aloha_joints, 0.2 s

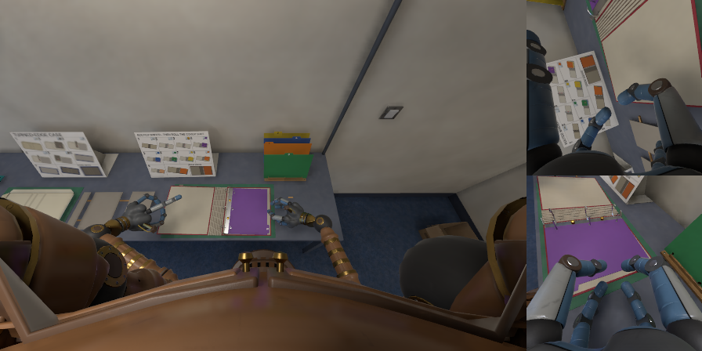R joints -28 -30 16 104 68 -48 45, 423 -59 63, 42 74 -53, 56 -67 -49, 45, tips 0 -32 179, 31 0 179, 0 33 179, -32 0 179. L joints 29 -12 32 112 52 -94 -33, 406 507 166, 65 -30 -70, -74 -44 -51, 24, tips 0 22 162, 143 0 160, 0 -22 163, -146 0 158. Torso joints 642. Base. Head 0 60. Camera 98 1 1012, 50 0 -87, 0 -100 0
[0.514, -0.208, 0.564, 1.962, 0.910, -1.649, -0.568, 0.12, 0.000, 0.022, 0.162, 0.143, 0.000, 0.160, 0.000, -0.022, 0.163, -0.146, 0.000, 0.158, -0.482, -0.518, 0.286, 1.819, 1.192, -0.838, 0.782, 0.23, 0.000, -0.032, 0.179, 0.031, 0.000, 0.179, 0.000, 0.033, 0.179, -0.032, 0.000, 0.179, 0.642, 0.000, 0.000, 0.000, -0.001, 1.051]

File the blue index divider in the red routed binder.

[0.514, -0.208, 0.564, 1.963, 0.909, -1.648, -0.567, 0.12, 0.000, 0.022, 0.163, 0.147, 0.000, 0.157, 0.000, -0.021, 0.162, -0.146, 0.000, 0.158, -0.503, -0.517, 0.338, 1.889, 1.156, -0.925, 0.792, 0.22, 0.000, -0.030, 0.178, 0.027, 0.000, 0.177, 0.000, 0.029, 0.178, -0.029, 0.000, 0.178, 0.642, 0.000, 0.000, 0.000, -0.001, 1.051]
